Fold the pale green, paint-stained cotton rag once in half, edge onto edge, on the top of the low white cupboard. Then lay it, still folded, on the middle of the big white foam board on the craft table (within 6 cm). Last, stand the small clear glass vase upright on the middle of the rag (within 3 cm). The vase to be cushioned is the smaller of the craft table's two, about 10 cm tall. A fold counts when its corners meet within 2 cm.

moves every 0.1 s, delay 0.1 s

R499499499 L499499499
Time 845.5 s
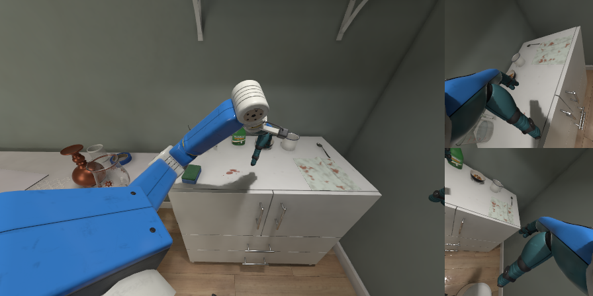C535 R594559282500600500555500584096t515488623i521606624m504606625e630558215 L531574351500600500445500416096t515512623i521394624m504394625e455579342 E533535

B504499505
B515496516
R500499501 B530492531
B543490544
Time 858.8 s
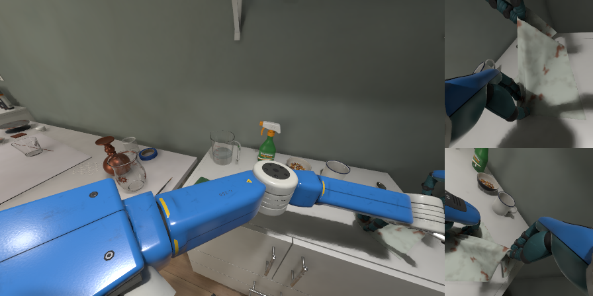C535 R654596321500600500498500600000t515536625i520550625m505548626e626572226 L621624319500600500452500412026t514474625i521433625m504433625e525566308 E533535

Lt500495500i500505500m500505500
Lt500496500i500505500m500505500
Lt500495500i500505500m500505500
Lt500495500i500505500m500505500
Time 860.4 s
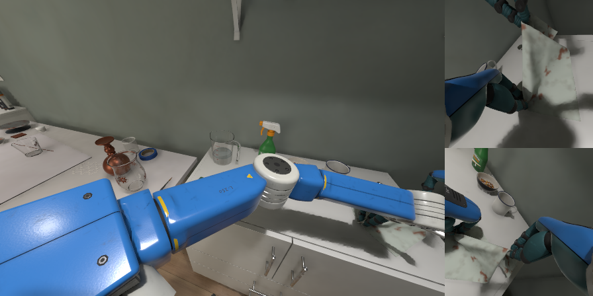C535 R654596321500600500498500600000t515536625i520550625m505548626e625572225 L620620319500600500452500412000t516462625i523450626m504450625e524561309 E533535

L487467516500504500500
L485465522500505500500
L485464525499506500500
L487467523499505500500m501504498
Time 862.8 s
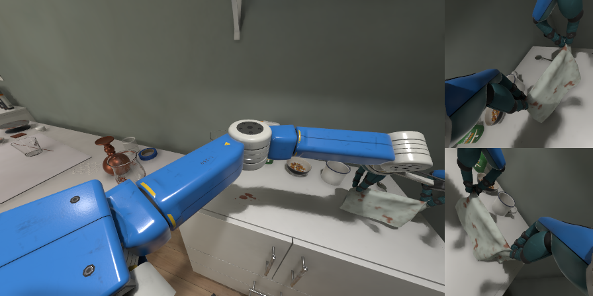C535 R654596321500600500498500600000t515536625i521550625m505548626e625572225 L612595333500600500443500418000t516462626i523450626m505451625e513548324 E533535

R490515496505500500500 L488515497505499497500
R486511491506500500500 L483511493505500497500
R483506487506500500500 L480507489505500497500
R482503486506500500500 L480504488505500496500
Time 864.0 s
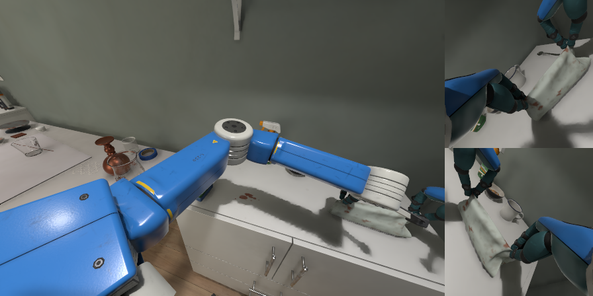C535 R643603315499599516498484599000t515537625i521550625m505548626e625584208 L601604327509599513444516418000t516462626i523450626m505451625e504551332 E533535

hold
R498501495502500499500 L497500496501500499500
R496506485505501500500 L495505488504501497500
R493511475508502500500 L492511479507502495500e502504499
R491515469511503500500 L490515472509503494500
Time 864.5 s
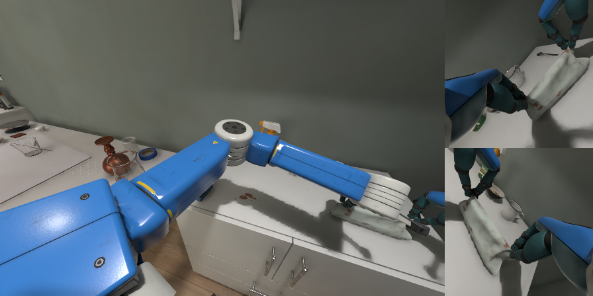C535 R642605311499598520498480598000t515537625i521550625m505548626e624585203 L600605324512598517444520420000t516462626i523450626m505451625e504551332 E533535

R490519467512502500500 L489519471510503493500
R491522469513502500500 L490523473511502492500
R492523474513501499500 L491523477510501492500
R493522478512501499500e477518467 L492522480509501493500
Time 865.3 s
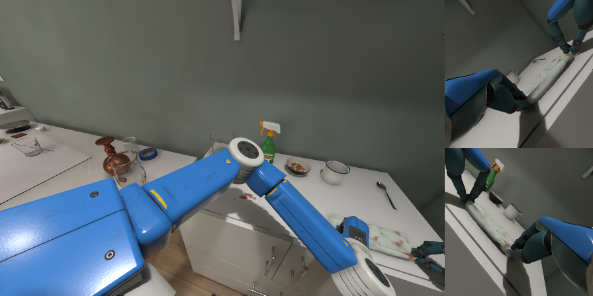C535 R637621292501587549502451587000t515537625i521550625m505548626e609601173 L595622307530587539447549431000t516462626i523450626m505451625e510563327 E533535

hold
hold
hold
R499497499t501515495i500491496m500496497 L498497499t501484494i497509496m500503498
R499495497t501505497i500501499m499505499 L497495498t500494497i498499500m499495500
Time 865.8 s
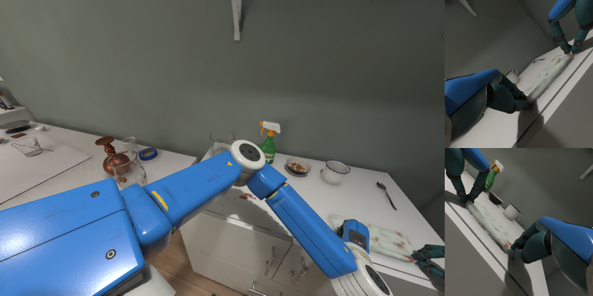C535 R636622292501586550503450586000t515537625i521550625m505548626e607602171 L594622307530587540448550431000t516462626i523450626m505451625e511564326 E533535

R499495496t500494499i500514501m499516500 L496495497t500508499i499486501m499485500
R498495496t500488500i500519501m500515500 L496495497t500514500i499483501m500486500
R498495497t499487501i500516500m500515501 L497494497t500515500i499482499m500486500
R498494497i500507499m500508500 L497494498t500508500i499492499
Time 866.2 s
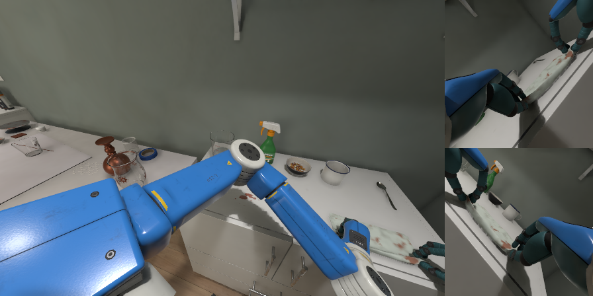C535 R637621291501586550503450586007t515536624i521557626m504558625e607601170 L594621306530587540448550431006t516463624i522442626m504442625e511563326 E533535

R498494496t500497500m500504500 L497495498i500498499
R498495497499499500500 L497495497i500501500
R499494498496499500500 L498494498497500502500e500494501
R498494500492500500500 L499494499493500505500i500501500
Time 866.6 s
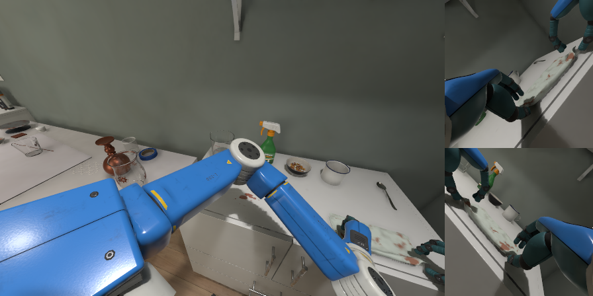C535 R636619289501587550502450587028t515525624i521568625m504568625e607600169 L593619305530587540448550431028t516475624i521431626m504431625e511563326 E533535

R497492502487500500500 L500493500490500508500
R497491502484500500500 L501492500487500510500
R497490502482500500500 L501490501486500511500
R497491502481500501500 L501490501485500511500e496494504
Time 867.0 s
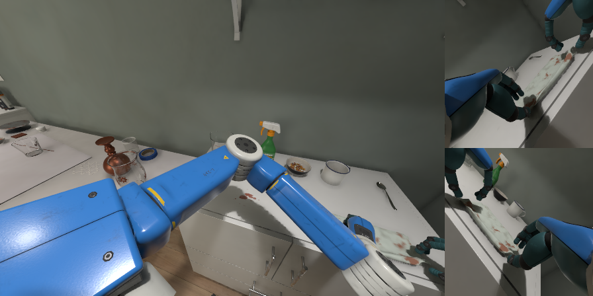C535 R636617289501594535502465594028t515525624i521568625m504568625e614592172 L593617304520594528443534425028t516475624i521432626m504431625e509560328 E533535

R498490501482500501500 L501491500486500510500e496493504
R498491501483500500500 L501491501487500510500e498495502
R498493501487500500500 L500493500489500508500e499497501
R498494501491500500500 L500495500492500506500
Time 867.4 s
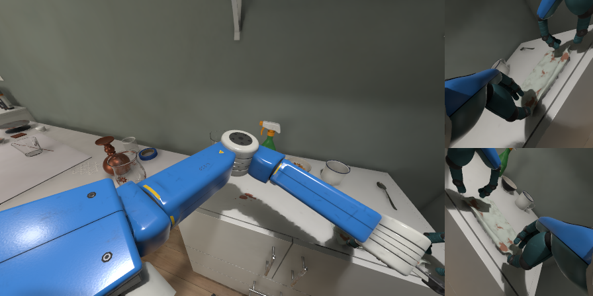C535 R635614289500600509502491600028t515525624i521568625m504568625e621583181 L593614304505600508440509421028t516475624i521432626m504431625e507558330 E533535

R498496500495500500500 L499497499496500503500
L499497499
hold
hold
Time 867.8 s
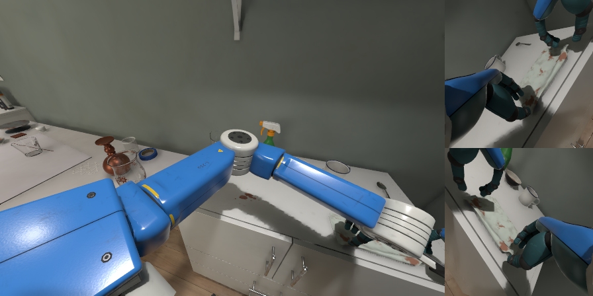C535 R635613288500600500503500600028t515525624i521568625m504568625e623580185 L593613303500600500439500420028t516475624i521432626m504431625e507557329 E533535

R499507501 L498508501
R500516502 L497517503
R500520503500499500500 L497520503
R500518503 L498518503
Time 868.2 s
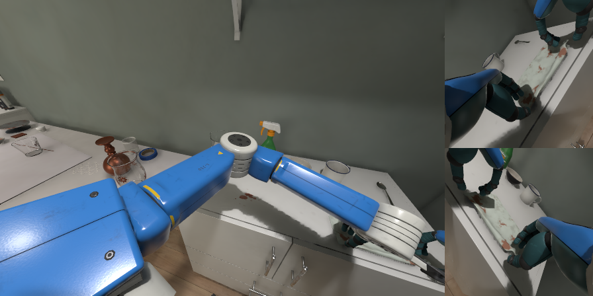C535 R636618289500600500503500600028t515525624i521568625m504568625e623582185 L593618304500600500440500420028t516475624i521432626m504431625e507559330 E533535

R499514501 L498515501
R499511500 L498511501
R499506500 L498506500
Lm500500501
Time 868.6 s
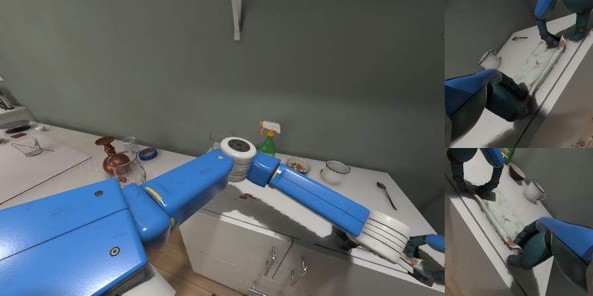C535 R636624290500600501502499600028t515525624i521568625m504568625e622585185 L593624305500600501439501420028t516475624i521432625m504431625e507563330 E533535

R499501500499500500500
hold
Rm500501501
Rt500506500i500496501m500496501 Lt500495500i500505500m500505500
R499501501i500496500 L499502501
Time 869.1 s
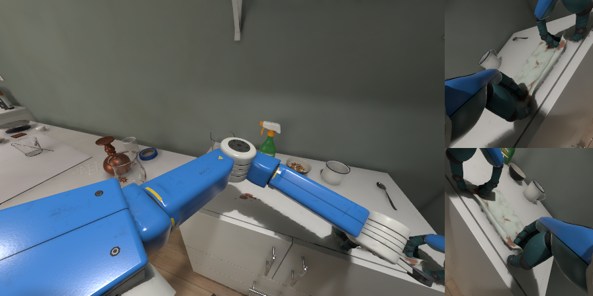C535 R636624290500600500502500600027t515525624i521568625m504568625e622586186 L593624305501600501440501420028t516475624i521432625m504432625e507564330 E533535

R499501502i500495500m500495500 L500502502t500495500i500506500m500505500
R499502502t500504500i500494500m500495500 L501502503t499496500i500506500m500504500
R499501502t500504500i500495500m500495500 L501502502t499496500i500505500m500504500
R499501502t500504500i500495500m500496500 L500502502t500496500i500505500m500504501
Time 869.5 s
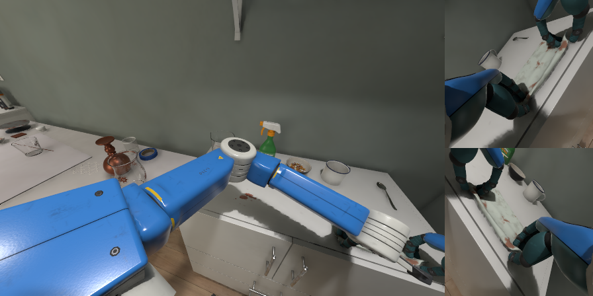C535 R636624291500600501502499600016t515531624i521562625m504562625e622586187 L594624306500600501440501420016t515469624i521438625m504438625e507563330 E533535

R499501502t500504500i500494500m500495500 L500502502t500495500i500505500m500504501
R499501503t500505500i500495500m500496500 L501502502499500500500t500495500i500505500m500504500
R499501503t500505500i500494500m500496500 L501502502t500495500i500506500m500505500
R500501502t500505500i500494500m500496501 L500502502t500495500i500506500m500505500
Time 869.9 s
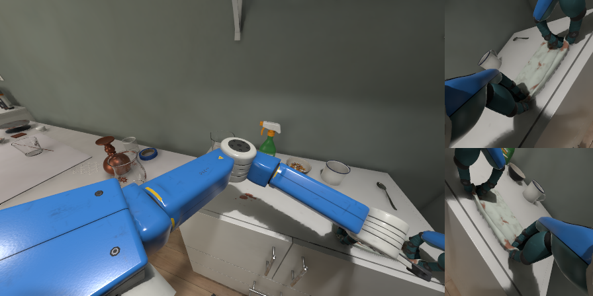C535 R636624292500600500502500600004t515536625i521556626m504556625e622586188 L594624307501600501440501420005t515464625i521445626m504444625e507563330 E533535

R500501502t500505500i500495500m500496501 L500502502t500494499i500506499m500504500
Rt499507499i500494498m500495500 L500502502t500494499i500506498m500505500
Rt500505499m500494499 Lt500497499m500505500
R499502500t500509497i500495498m500498499 Li500501500m500505500
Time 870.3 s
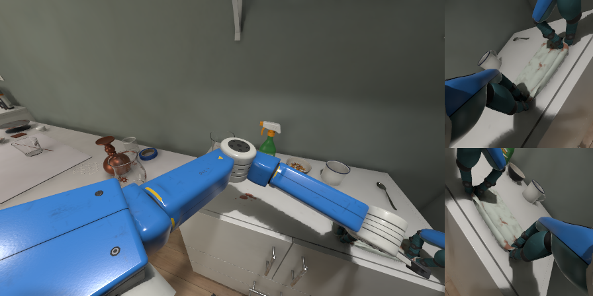C535 R636624293500600500502500600000t515537626i521551626m504551626e623586189 L595623308501600500439501420001t515464626i521449626m504448625e507564330 E533535

R500501500t501515495i499493497m501497498 L499501501t500490497i499503499m500501499
R501494502500501500500t502520493i498490496m501496497 L500495504500501501500t501485496i499506498m500501499
R502486505500502500500t502521493 L501487508500502500500t501480494i499510496m500503498e497489504
R503479508500502500500i499490496m500496498 L502479512500502500500
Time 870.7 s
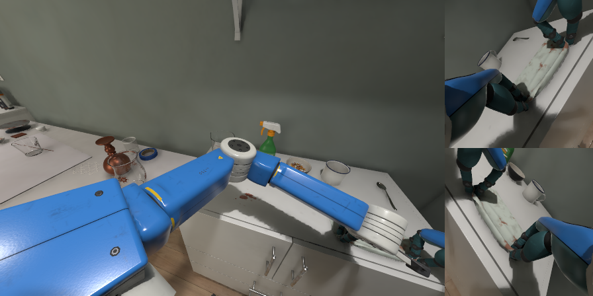C535 R636623294500600500502500600000t515536626i521549625m504550625e623586190 L595623308500600500439500421000t515464625i521449626m504450625e507563330 E533535

R503476509500502500500 L502476513500502500500t501481494
R504476511500502500500 L503477514500502500500i498511496
R505478513500502500500 L505478516500502500500
R506479516500502500500 L507479519500502500500
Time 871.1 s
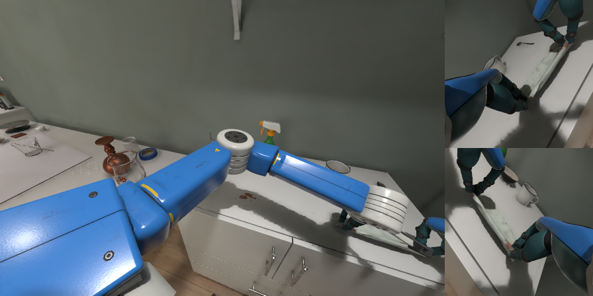C535 R638614297500600500505500600000t514537626i521549625m504549625e624583194 L597614314500600500437500423000t516463626i522449626m503450626e505557331 E533535

R507479518500502499500 L507480522500502500500m501505498
R507479520500502499500 L507480524
R507480520500502500500 L507481523500502499500
R507482518500502500500 L507483520i499512495
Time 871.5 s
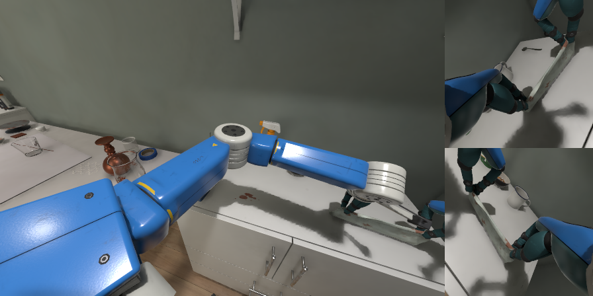C535 R641606305500600500508500600000t514537626i521549625m504549625e626580203 L600606322500600500435500424000t515463626i521449626m504450626e504554332 E533535

R505486514 L505486516500501500500
R502491508 L502492509
L500496503
hold
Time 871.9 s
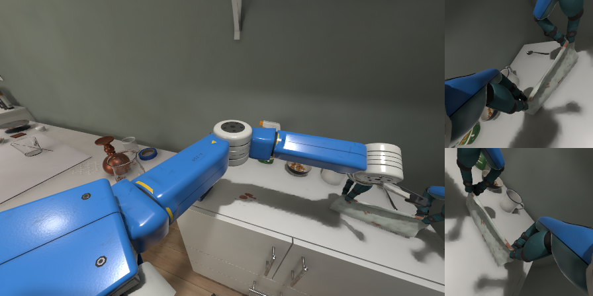C535 R644601311499600500510500600000t514537626i521549625m504549625e627578210 L603601329500600500433500425000t516463626i521448626m504450626e504551332 E533535

hold
hold
hold
hold
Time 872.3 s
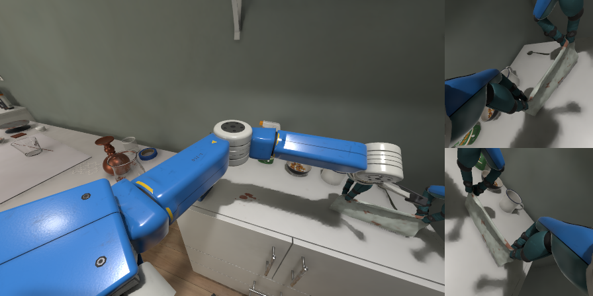C535 R644601311500600500510500600000t514537626i521549625m504549625e627578211 L603601329500600500433500425000t516463626i521448626m504450626e504551332 E533535

hold
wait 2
R498507498502501499500 L498507499502501498500e499501501
R498515495505502499500 L498515498503502497500
R496517490508503499500 L496516495506502494500
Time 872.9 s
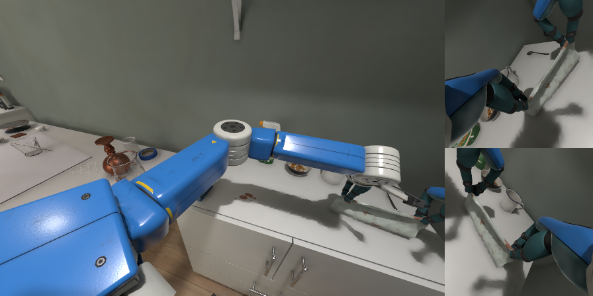C535 R643603311500600502511498599000t514537626i521549625m504549625e626578209 L603603329501600502433502426000t516463626i521449626m504450626e504551332 E533535

R494513486511502498500 L493513490509502492500
R490514480515502498500 L490514484511503489500
R488515475518502497500 L488516480512503488500
R487518474518502497500 L487519478513502487500
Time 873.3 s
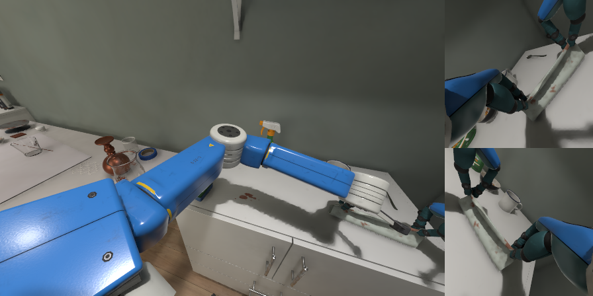C535 R642609306503599517513483598000t514537626i521549625m504549625e623585195 L602609326512598512431517429000t516463626i521448626m504450626e500555334 E533535

R488520475517501498500 L487520477513501488500
R490519479515500498500 L488519480511500489500
R491515483513500498500 L490516483508500491500e502515496
R492512486509500498500 L492512486506500494500
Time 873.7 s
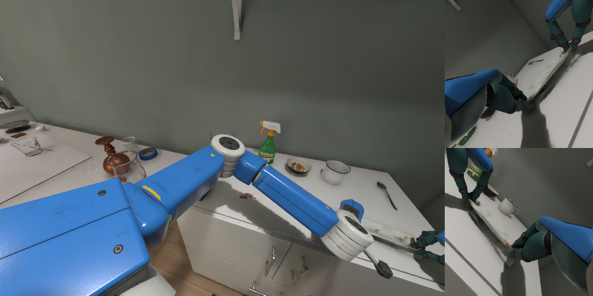C535 R637618296507590542514457589000t514537626i521549625m504549625e614595176 L597618317531590531436543436000t516462626i521448626m504450626e499564334 E533535

R493510488506500499500 L493510488505500496500
R496506493 L495506493
R498501498501500500500 L497501498501500499500
hold
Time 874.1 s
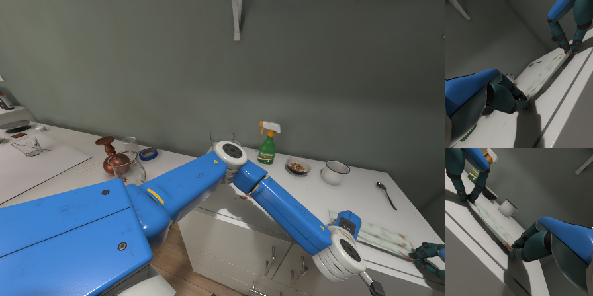C535 R635622293508587549513450586000t514537626i521549625m504549625e608598169 L595622313535587535438550439000t516462626i521448626m504450626e501569333 E533535

hold
hold
hold
R498497498t502517495i499492497m500498499 L498497499t501484494i499510496m500503497
R498496497t501506497i500503500m500506500 L497496498t500495497i500499499m500495499
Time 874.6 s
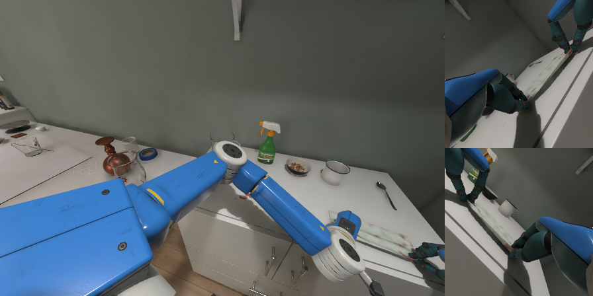C535 R635622293508587549513450586000t514537626i521549625m504549625e608598169 L595622313535587535439550439000t516462626i521448626m504450626e501569333 E533535

R498495497t501493498i500515501m500515500 L496495498t500508499i500488500m500486500
R498494497t501488499i499515500m500517500 L496495497t499513499i499485499m501485500
R498494496t501486500i499515499m500513501 L496495497t499514500i499485499m500487500
R498495496t500492500i500510499 L497495497t500508500i500492500
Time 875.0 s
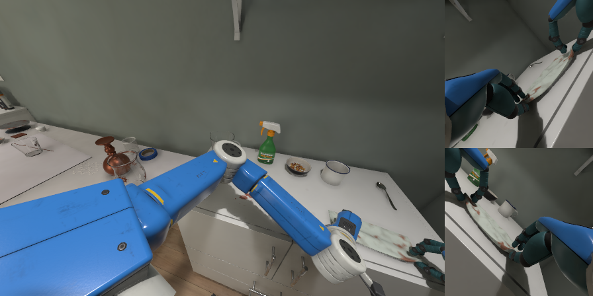C535 R635621291508587549513450586018t515530624i521561626m504565625e608597168 L594621312535587535439550439019t515470624i521436625m504436625e500568333 E533535

R498495496m500502500 L497495498i500497500m500497500
R498495497 L497495498499500500500
R498494498496500500500 L498494498497500502500i500501500
R498494500492500501500 L499493499494500506500t500499500
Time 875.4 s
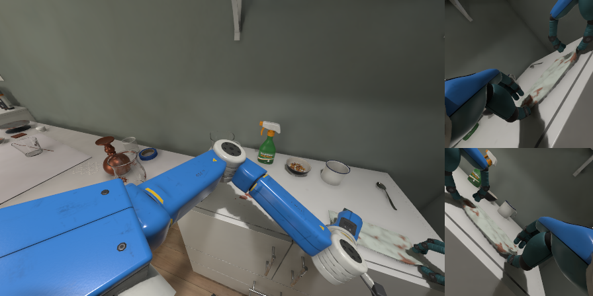C535 R635619290508587549514451586028t515525624i521568625m504568625e608596166 L593619311535587535438549438029t515475624i521431625m504431625e500568333 E533535

R498492502488500502500 L500493500491500509500e501488502
R498491502484500503500 L501492501489500511500
R498490502482500503500 L501490501488500513500
R498490502482500503500 L501490501487500513500
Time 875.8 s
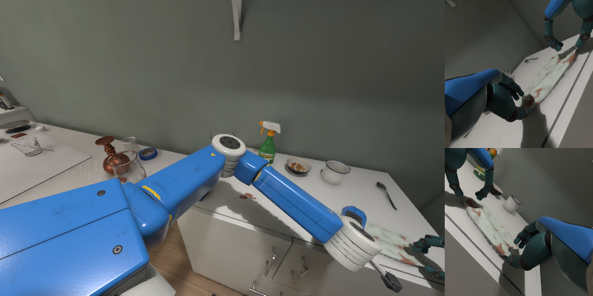C535 R634617290505595531515469594029t515525624i521569625m504568625e614591171 L594617311522595522433531433028t515475624i521432625m504431625e500564334 E533535

R497491502482500503500 L501490500487500512500
R497491502483500503500 L501491500488500512500
R498493501486500502500 L500493499490500510500
R498494500490500501500 L500495499493500507500e504493498
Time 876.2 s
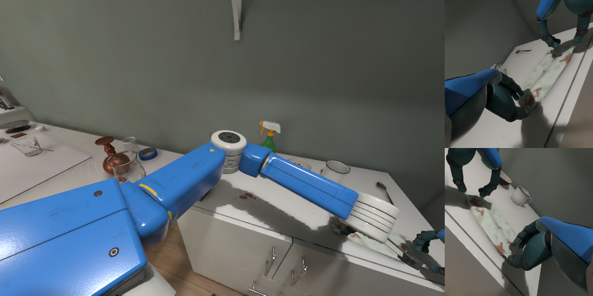C535 R634614290501600507516493599029t515525624i521569625m504568625e621582180 L594614310505600505429507430028t515474624i521432625m504431625e501560334 E533535

hold
R498497500 L499497499499500501500
R499498500500500500500
R499498500
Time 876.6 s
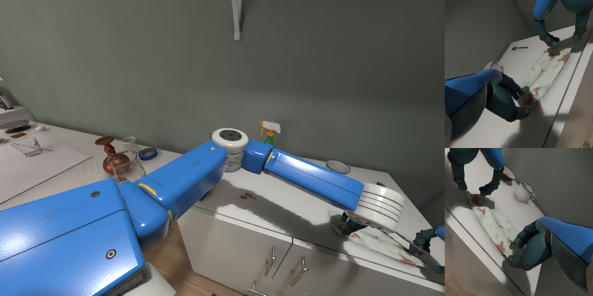C535 R633613290500600500516500599029t515525624i521569625m504568625e623580185 L594613310500600500429500429028t515474624i521432625m504431625e502558333 E533535

R499500500 L498500501
R499507500 L498508501
R500515501 L497516502
R500519501 L497519502500500499500
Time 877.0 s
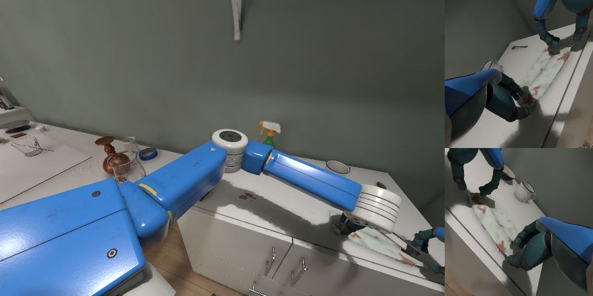C535 R634616290500600500516500599029t515525624i521569625m504568625e623581185 L594616310500600500429500429028t515474624i521432625m504431625e502559333 E533535

R500518501 L497518503
R499515500 L498515501
R499511500 L498511500
R499506499 L498506499
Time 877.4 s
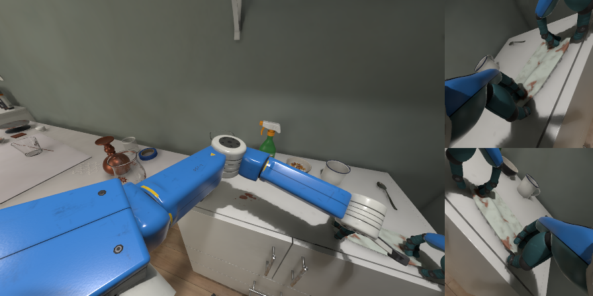C535 R634623290500600500516500599029t515525624i521569625m504568625e622584184 L593623311500600500429500429028t515474624i521432625m504431625e501564333 E533535

hold
hold
Rm500501501 Lm500500501
R499501500t500504501i500496501m500496501 L499503500t500495500i500504500m500504501
R499501501t500504500 L500503501
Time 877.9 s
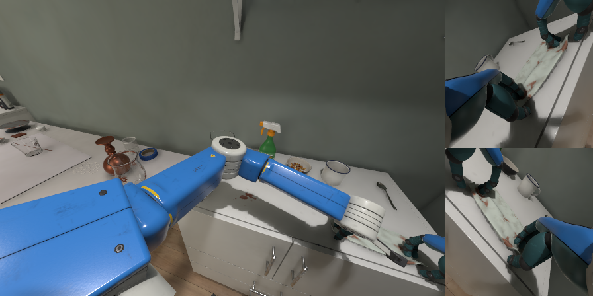C535 R634624290500600501516499599028t515525624i521568625m504568625e622585185 L593624311501600501429501429027t515474624i521432625m504431625e501565334 E533535

R500502502t500505500i500495500m500496500 L500503502i500504500m500505500
R500502503t500505500i500493500m500495500 L500503502t500496500i500504500m500504500
R500502503i500494500m500495500 L501503502t500496500i500504500m500504500
R500502502t500504500i500494500m500496500 L501503502i500504500m500504500
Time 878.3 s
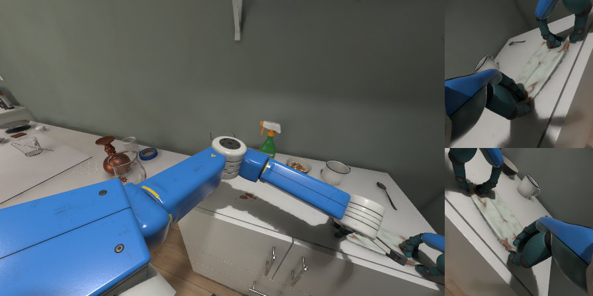C535 R635624291500600501516499599018t515530624i521563626m504562625e622585186 L594624312501600501429501430017t516469624i521437625m504437625e501565333 E533535

R500502502t500505500i500493499m500495500 L501503502t500496500i500504500m500504501
R500502502t500505500i500493500 L501503502t500495500i500504500m500504501
R500502503t500505500i500494500m500496501 L501503502i500504501m500504501
R500502502t500505500i500494500m500496501 L501503502t500495500i500504501m500504501
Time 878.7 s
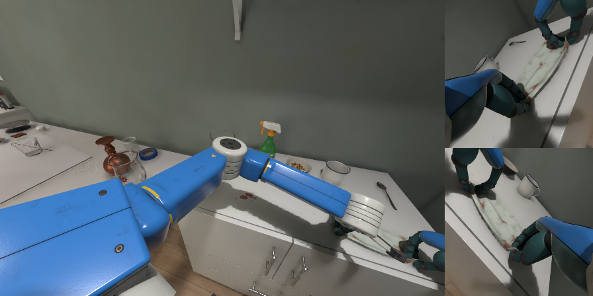C535 R635624293500600501516499599005t516535625i521555626m504556625e622586187 L595623313501600500429501430008t516466625i521443625m504443625e502565333 E533535

R500502502t500505500i500494499m500496501 L501503502t499494499i500505500m500504500
Rt499506499m500495500 Li500506499m500505500
Rm500495500 Lt499495499i500506499m500505500
Rt500507498m500499499 Lt499497499i500504499m499500500
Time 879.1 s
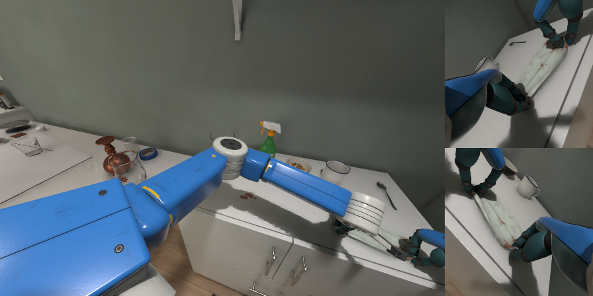C535 R635624294500600501516499599000t515537626i522551626m504551626e623586188 L596623314501600500429501429001t516464625i521448626m504447625e502565333 E533535

R499501499t501512496i499493497m500498498 L499502500t500491497i500504498m500501499
R500494499t501517495i499490496m500497498 L498495500t500485495i499507497m500503498
R501484500t501518494i498489496m500495498 L498485501t501482494i499510496m501505498
R501476501 L498477502e500486502
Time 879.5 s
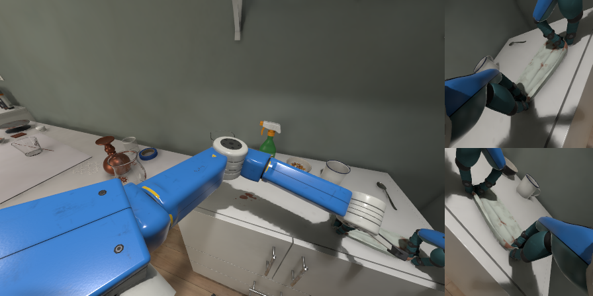C535 R635623293500600500516500599000t515538625i522551626m504551625e623586188 L596623314501600500429500430000t516463625i521449626m504448625e502564333 E533535

R500472501 L498473503e500484502
R501469503i499489496 L500469505e500481502
R503466506 L501466508e501483501
R505463509 L503463510e502482500
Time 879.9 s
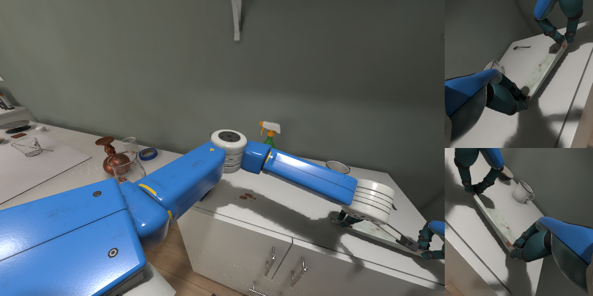C535 R635613294500600500516500599000t514538625i520550626m503551625e624581190 L596613315501600500429500430000t516462625i522448626m505449625e501558334 E533535

R504462510 L503463510e502482500
R503468508e504492510 L502469508e502484499
R502476505e504490512 L501475506
R501487502e502495507 L500487503
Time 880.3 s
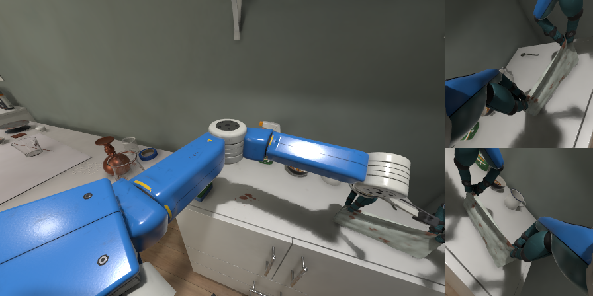C535 R637599298500600500516500599000t514538625i521550626m504551625e627576196 L597599318501600500429500430000t516462625i522448626m505449625e501551334 E533535

R500494501
L499499500
hold
Ri499489496
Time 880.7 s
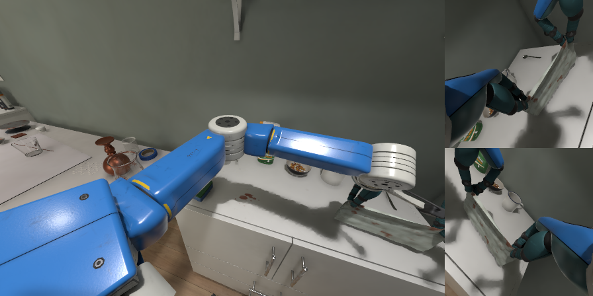C535 R638596299500600500516500599000t514538625i521550626m504551625e627575198 L598596319501600500429500429000t516462625i522448626m505449625e501549334 E533535

hold
hold
hold
hold
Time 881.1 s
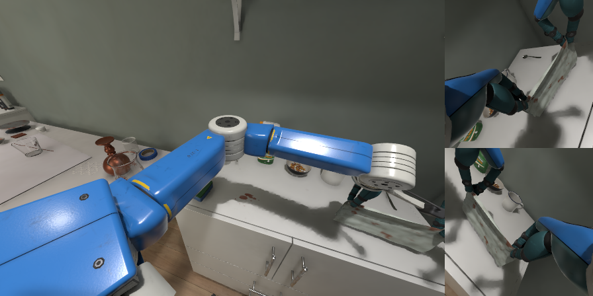C535 R638596299500600500516500599000t514538625i521550626m504551625e627575197 L598596319501600500429500429000t516462625i522448626m505449625e501549334 E533535

hold
R499487499 L498487500
R498474499 L497475500
R496460500 L495461501
